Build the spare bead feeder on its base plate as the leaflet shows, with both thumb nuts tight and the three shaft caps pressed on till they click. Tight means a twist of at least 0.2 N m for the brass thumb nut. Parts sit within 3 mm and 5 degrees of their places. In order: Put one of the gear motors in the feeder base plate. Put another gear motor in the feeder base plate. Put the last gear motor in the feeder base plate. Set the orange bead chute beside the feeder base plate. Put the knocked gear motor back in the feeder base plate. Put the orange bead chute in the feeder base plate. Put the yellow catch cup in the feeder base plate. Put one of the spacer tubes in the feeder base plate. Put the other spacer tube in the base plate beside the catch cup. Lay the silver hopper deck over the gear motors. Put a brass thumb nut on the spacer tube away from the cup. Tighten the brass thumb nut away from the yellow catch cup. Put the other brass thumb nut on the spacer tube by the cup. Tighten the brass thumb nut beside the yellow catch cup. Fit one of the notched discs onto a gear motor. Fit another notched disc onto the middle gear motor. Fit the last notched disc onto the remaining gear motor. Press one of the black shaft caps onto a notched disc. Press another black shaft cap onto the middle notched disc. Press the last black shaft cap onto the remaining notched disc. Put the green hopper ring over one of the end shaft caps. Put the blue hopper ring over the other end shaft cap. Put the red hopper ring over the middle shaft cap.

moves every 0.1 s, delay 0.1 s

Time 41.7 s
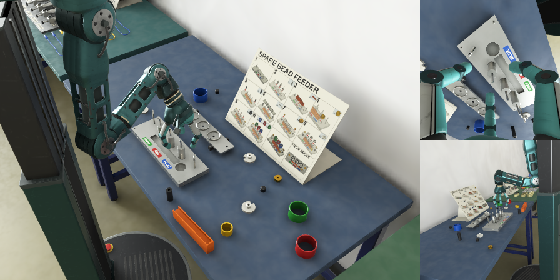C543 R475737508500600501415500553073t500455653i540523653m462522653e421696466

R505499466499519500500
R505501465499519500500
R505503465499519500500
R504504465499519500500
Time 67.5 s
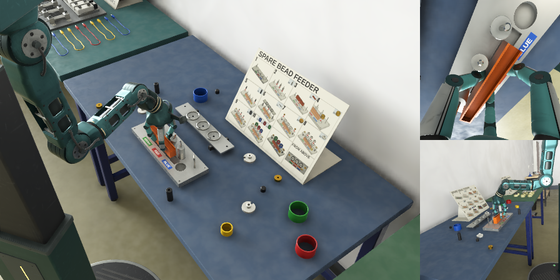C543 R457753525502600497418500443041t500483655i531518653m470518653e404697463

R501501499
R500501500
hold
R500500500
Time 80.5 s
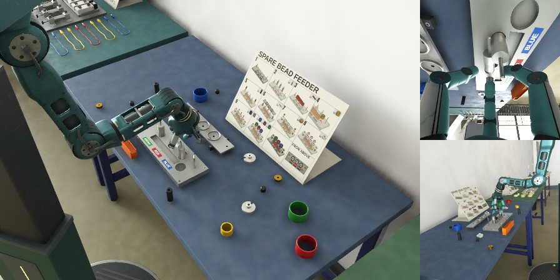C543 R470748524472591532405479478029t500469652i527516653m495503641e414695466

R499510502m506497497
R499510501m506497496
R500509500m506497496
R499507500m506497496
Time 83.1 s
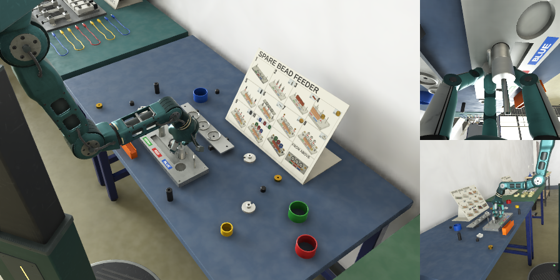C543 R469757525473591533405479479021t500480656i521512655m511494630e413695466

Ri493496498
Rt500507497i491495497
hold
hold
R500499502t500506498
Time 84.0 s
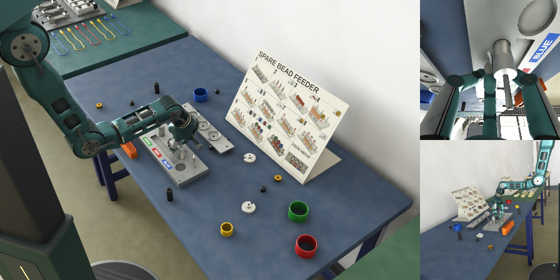C543 R469755527473591533405479479020t500484655i523513657m511494630e414695467

R498476505
R499474503
R499475501
R499485500
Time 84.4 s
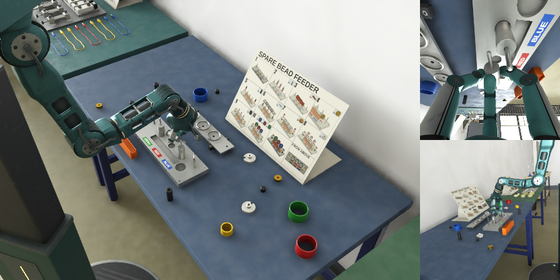C543 R468746529473591533404479479020t500484655i523513657m511494630e414695467

hold
hold
R500498499497499498500
R500495499493498494500
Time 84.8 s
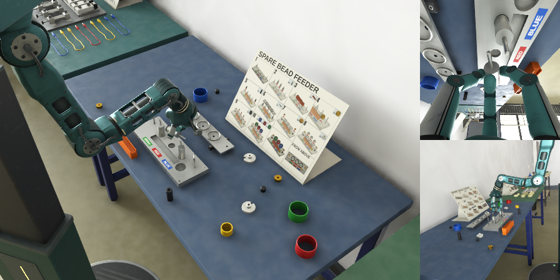C543 R468742529473591533404479479020t500484655i523513657m511494630e414695467

R497493500490498491500
R494492500488497489500
R490491500487496488500
R486491500488496488500
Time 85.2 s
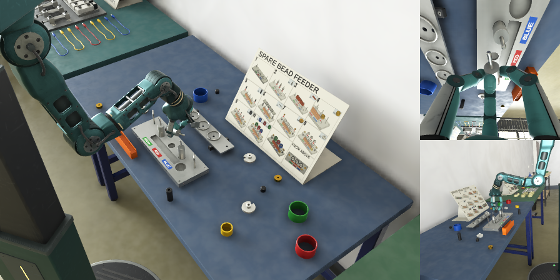C543 R467740528484597519403488478020t500484655i523513657m511494630e412695469

R481492500488496488500
R478494499488496488500
R475498497488495487500
R474501495489495487500
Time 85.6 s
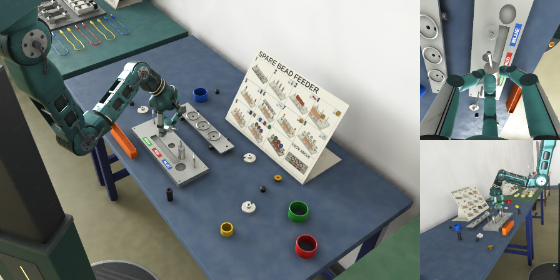C543 R460737527502600500404502473020t500484655i523513657m511494630e407696469

R474505492489496487500
R476508489489496487500
R480511486489496487500
R484513484490496487500
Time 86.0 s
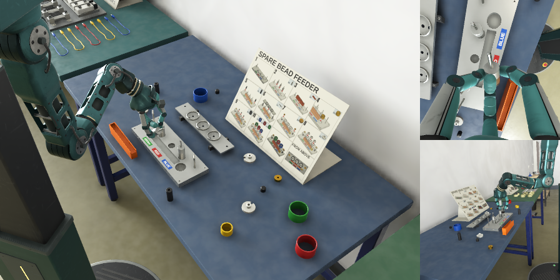C543 R450738523522596484408516465020t500484655i523513657m511494630e401697464

R488513484491496486500
R492514483492496485500
R495514483493495485500
R497514484493494485500
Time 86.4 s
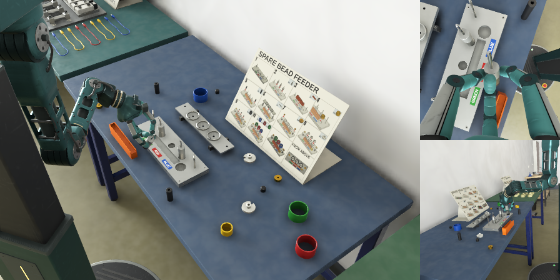C543 R445744516544586474415530457020t500484655i523513657m511494630e399697458

R500513484493494485500
R502512485495493486500
R503512486495491486500
R503511487496490486500
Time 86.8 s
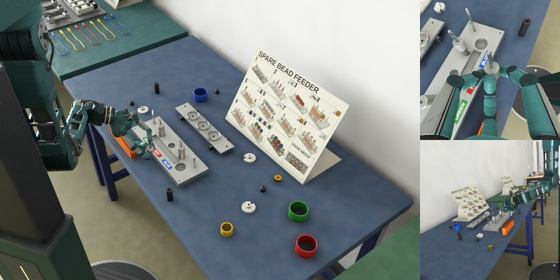C543 R445749509564571471428544446020t500484655i523513657m511494630e399697453

R503511488496490486500
R504511489496489487500
R504511490496489489500
R503510491497490491500
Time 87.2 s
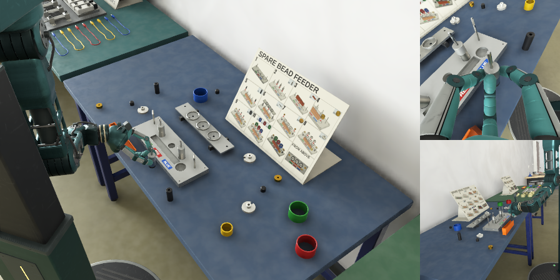C543 R447753504582554479448553433020t500484655i523513657m511494630e400697449

R502507493498492493500
R501505495498494495500
R500503498
hold
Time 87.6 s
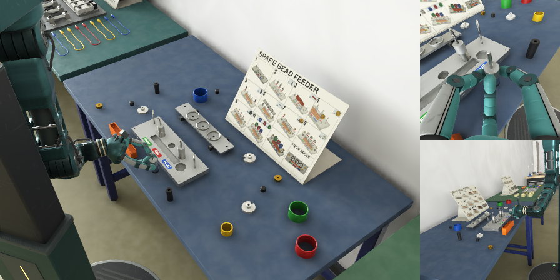C543 R449756501589543488463555425020t500484655i523513657m511494630e401697447

hold
hold
R500501500
R501502500
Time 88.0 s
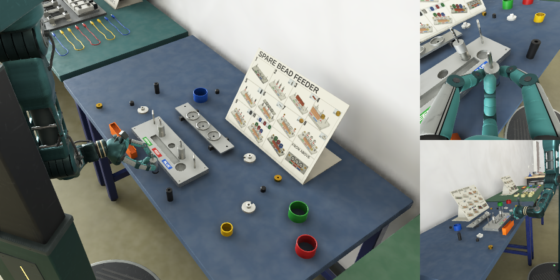C543 R449757501590543488464555425020t500484655i523513657m511494630e401697448

R501503500
R500504500
R500504500
R500505500
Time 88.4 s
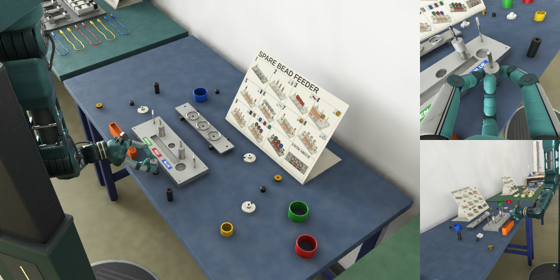C543 R449758501589543488464555425020t500484655i523513657m511494630e400697449

R500504500
hold
hold
Rt500495499i506503500
hold
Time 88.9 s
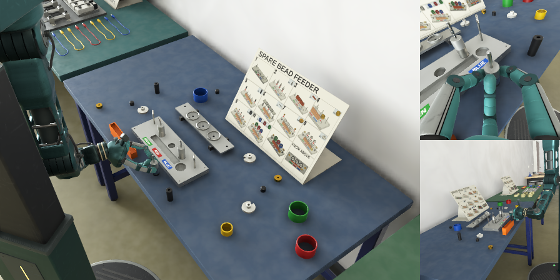C543 R449759501590543488464555425020t500484655i523513657m511494630e400697450

Rt500495499
Rt500495499i505503499
Rt500495499i504502499
Rt500495498i504502498
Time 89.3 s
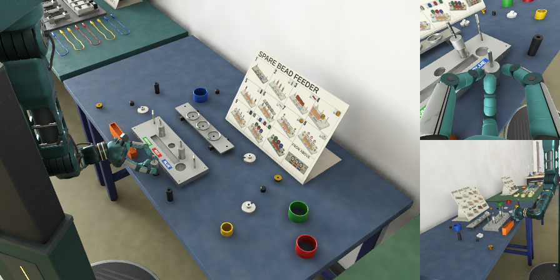C543 R449760501589543488464555425028t500478654i528516656m511494630e400697450

Rt500493499
Rt500492499
Rt500492500i499500498
hold
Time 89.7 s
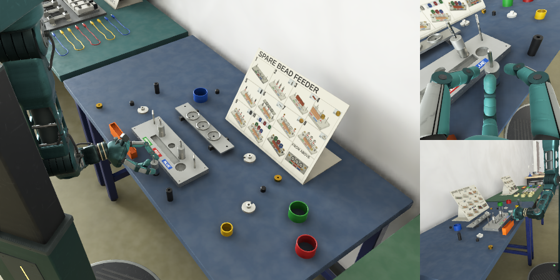C543 R449759501589543488464555425037t500470652i532518655m511494630e400697450

hold
hold
R493495500
R486490501
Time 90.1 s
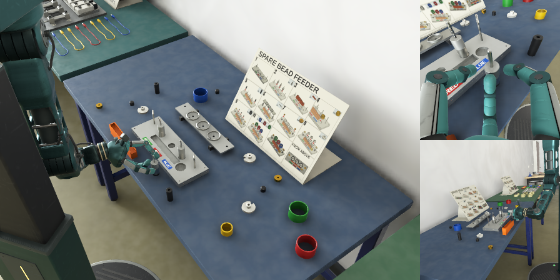C543 R449759501589543488464555425039t500465652i531518653m511494630e400697450

R480486502
R478484503
R484488504501501503500
R493494505503503507500
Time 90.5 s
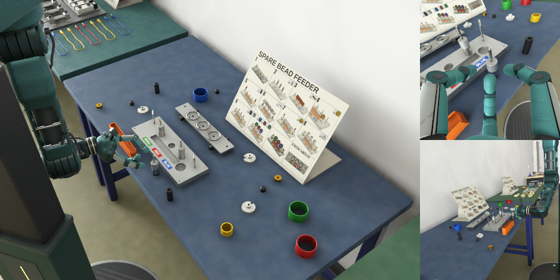C543 R440753503589544489464555425039t500465652i531518653m511494630e402697448

R497496505504506512500
R498495506504507515500
R498494506504507516500
R498493506504506516500
